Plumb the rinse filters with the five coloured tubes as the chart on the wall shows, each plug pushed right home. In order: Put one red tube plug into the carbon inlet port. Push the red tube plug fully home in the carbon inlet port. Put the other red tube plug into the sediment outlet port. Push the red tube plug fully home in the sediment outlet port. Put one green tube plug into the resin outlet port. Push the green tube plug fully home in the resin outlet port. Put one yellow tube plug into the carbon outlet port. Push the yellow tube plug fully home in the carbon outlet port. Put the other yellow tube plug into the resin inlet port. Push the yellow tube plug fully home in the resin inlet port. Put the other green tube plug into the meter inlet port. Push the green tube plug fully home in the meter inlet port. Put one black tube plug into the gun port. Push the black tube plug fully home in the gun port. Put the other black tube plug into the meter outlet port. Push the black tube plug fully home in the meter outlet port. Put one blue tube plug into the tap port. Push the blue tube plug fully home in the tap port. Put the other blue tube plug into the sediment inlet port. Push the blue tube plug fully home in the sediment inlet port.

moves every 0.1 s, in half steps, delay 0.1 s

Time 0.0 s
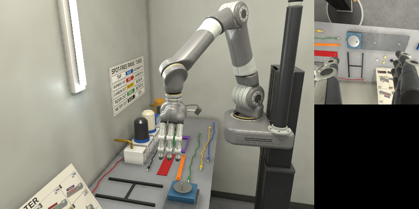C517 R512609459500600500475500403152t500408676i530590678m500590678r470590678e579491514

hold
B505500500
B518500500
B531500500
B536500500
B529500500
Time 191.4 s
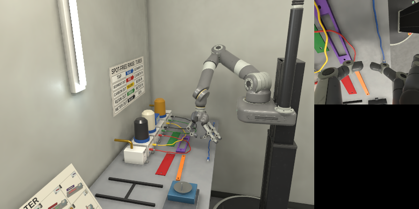C517 R561668595496600494585501447016t500479658i530625657m500519660r470622659e606547671

R544536409500466494500e401536452
R534550432500480496500e417548459
R521544459500490498500e444544472
R513532479
R505518492
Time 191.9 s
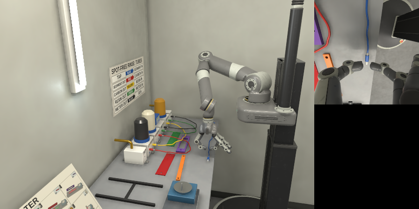C517 R572678572502600495596497472016t500479658i530625657m500519660r470622659e582556660

R502508496
hold
hold
hold
R502522500t500496500m500504500
R504544500
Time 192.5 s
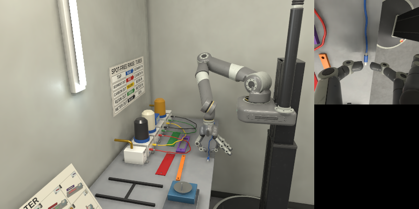C517 R572680572502600494596497472016t500479658i530625657m500519660r470622659e580558659

R504548500e484542497
R502542500
R502530500
R500520500
R500510500
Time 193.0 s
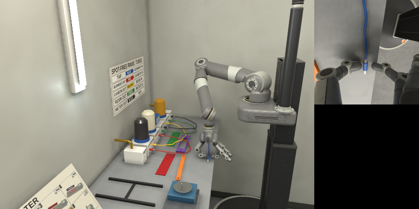C517 R573691571502600494596497472024t500475658i530625657m500522660r470622659e576567658

R502504500
R502502500
hold
hold
Rt500506500m500495500r500502498
hold
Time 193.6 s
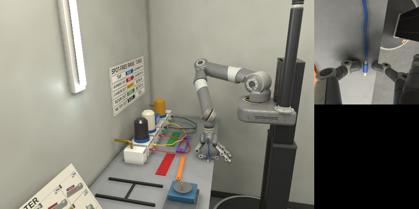C517 R573693571502600494596497472024t500475657i530625657m500523660r470622659e576568657

Rm500495500
Rt500503501m500495500r500503497
Rt500502501m500495500
Rt500502501m500495500
Rt500499500m500499500
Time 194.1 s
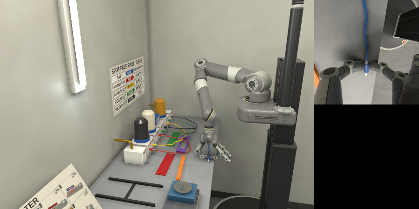C517 R573693571502600494596497472010t500481658i530625657m500515660r470621661e576568657

Rt500505497i500497502m500491495r500502498
Rt500511493i500494505m500482488r500499501
Rt500515491i500493506m500476484r500495504
Ri500492506r500493505
Rt500515492i500492506m500476485r500493506
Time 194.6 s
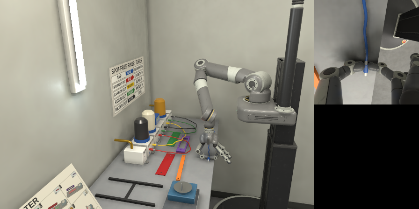C517 R573693571502600494596497472006t500483656i530619662m500512658r470617664e576568657

R500494500i500492506r500492505
R500482502i500492505r500493505
R500470500i500492505r500497502
R500462498t500515491i500492505e512474507
R500468500i500492505r500503498
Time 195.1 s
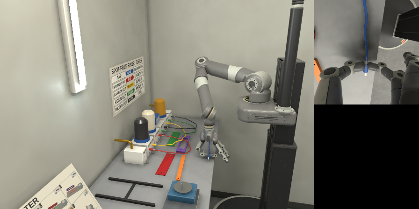C517 R573688571502600494596497472005t500483657i530606670m500512659r470605672e577565658

R502484500i500492504
hold
hold
Ri500497501
Ri500515491r500506496
hold
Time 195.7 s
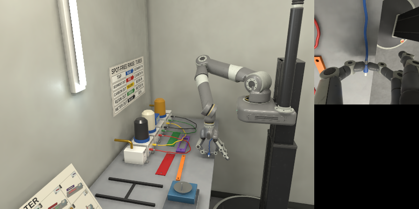C517 R573685571502600494596497472005t500483657i530597675m500512659r470606672e578562658

Ri500515491r500506496
Ri500515489r500506496
Ri500512491r500506496
Ri500510492r500506495
Ri500506495r500506495
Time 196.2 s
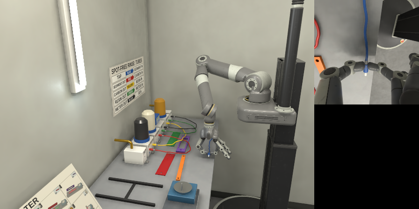C517 R573685571502600494596497472005t500483657i530617663m500512659r470613667e578562658

Ri500504497r500509492
hold
hold
R496470498
R489440493500502502500
